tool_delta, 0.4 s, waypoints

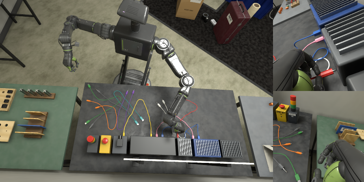R -393 1028 616, 35 93 -14, -35 -1 -94, 4, tips 17 33 106, 18 61 108, 6 44 74, -10 40 66, -21 39 59. L 386 1218 179, 1 96 -28, -100 -1 -6, 0, tips 17 -37 106, 19 -53 108, 7 -45 64, -10 -43 56, -22 -42 51. Base. Camera 1258, 5 92 40, 100 -6 0

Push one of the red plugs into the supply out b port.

R500498499500500500500t500500500i500500500m500500500r500500500l500500500 L508500501501501500500t501495497i501505497m500500500r500500500l501501501 B500500500
